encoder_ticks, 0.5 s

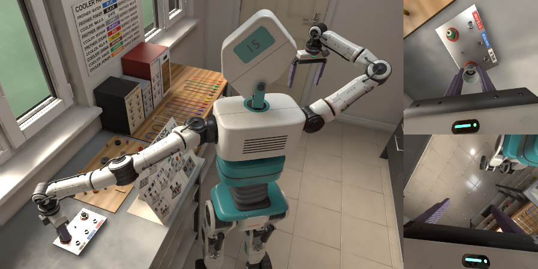R joints -4 124 34 108 -49 102 -146, 330 -344 417, 0 0 -100, 0 100 0, 128. L joints 93 122 -118 43 109 -72 46, -76 801 56, 0 0 -100, -80 -61 0, 41. Torso joints 395. Base. Camera -815 407 1156, 74 -16 -65, -19 -98 3
1999,3454,2432,3271,1494,3213,384,128,3102,3433,702,2535,3283,1234,2568,41,395,0,0,2048

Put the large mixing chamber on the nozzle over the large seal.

1999,3453,2431,3271,1494,3213,384,128,3135,3444,724,2539,3231,1216,1913,31,395,0,0,2048
